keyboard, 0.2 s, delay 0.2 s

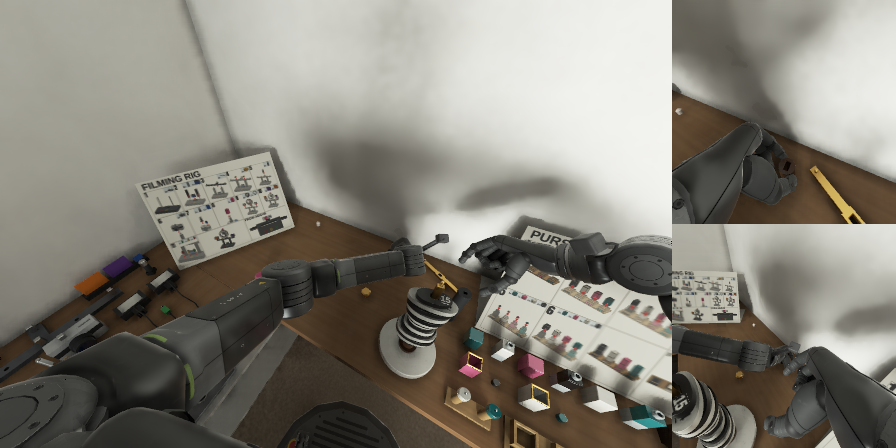R 288 405 272, -54 84 -6, -12 0 99, 43, tips 15 7 125, 15 86 125, 7 44 74, -10 40 66, -22 39 59. L 252 614 477, 48 87 15, 30 0 -95, 10, tips 15 -29 124, 15 -64 125, 7 -44 67, -9 -40 60, -21 -39 54. Base. Head 15 42. Camera 1397, -1 69 73, 100 1 0

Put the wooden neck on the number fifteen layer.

L> r15 x10 middle 0 0 -1 ring 1 -1 -1 little 0 0 -1
